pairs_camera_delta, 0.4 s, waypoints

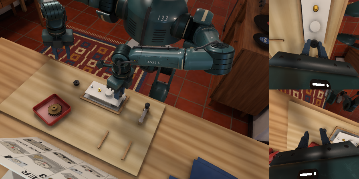R -309 -145 859, -11 63 77, 98 -5 18, 37. L -63 18 830, -11 63 77, 56 -60 57, 25. Base. Camera 737, 11 -63 -77

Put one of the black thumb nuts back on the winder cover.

R: position x=+0 y=+0 z=+0 | L: position x=+0 y=+4 z=+4 grip=-24
